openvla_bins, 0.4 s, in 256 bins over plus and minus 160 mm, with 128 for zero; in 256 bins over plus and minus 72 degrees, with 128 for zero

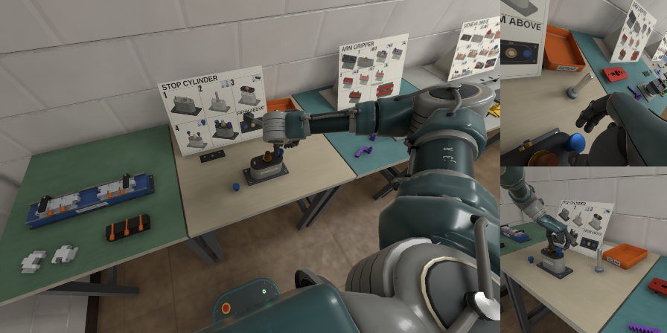R 114 -66 705, 0 57 82, 57 -68 47, 34, tips 15 22 125, 24 71 126, 6 71 125, -10 40 66, -21 39 60. Base. Head -20 55. Camera 670, 0 -57 -82

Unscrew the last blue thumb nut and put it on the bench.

128 129 128 129 175 194 88 128 128 128 128 128 128 128 128 128 128 128 128 128 128 128 128 128 128 128 128
